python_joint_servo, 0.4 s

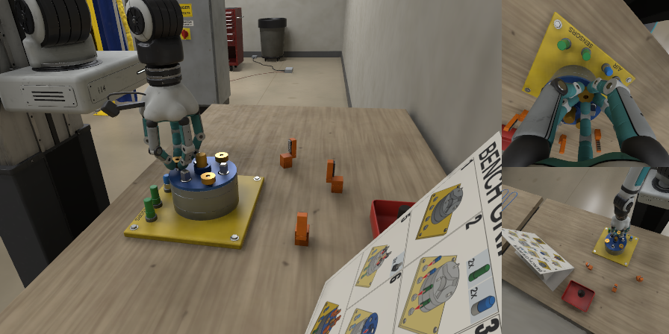R joints 26 12 141 1 28 -98, 358 -141 106, 0 1 -100, 32 95 1, 20, tips 0 -16 147, 17 -5 146, 11 15 147, -11 15 146, -17 -6 147. Torso joints 755. Base. Camera 626 -697 392, -19 87 -46, 98 20 -4
arm.servo_j([0.450, 0.207, 2.458, 0.018, 0.482, -1.715])
arm.gripper.move(0.020)
arm.move_thumb(0.000, -0.016, 0.147)
arm.move_index(0.017, -0.005, 0.146)
arm.move_middle(0.011, 0.015, 0.147)
arm.move_ring(-0.011, 0.015, 0.146)
arm.move_little(-0.017, -0.006, 0.147)
torso.move(0.755)
base.move(0.000, 0.000, 0.000)

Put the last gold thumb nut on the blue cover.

arm.servo_j([0.449, 0.218, 2.458, 0.019, 0.470, -1.715])
arm.gripper.move(0.022)
arm.move_thumb(0.000, -0.018, 0.147)
arm.move_index(0.018, -0.005, 0.146)
arm.move_middle(0.012, 0.017, 0.147)
arm.move_ring(-0.011, 0.016, 0.146)
arm.move_little(-0.018, -0.006, 0.147)
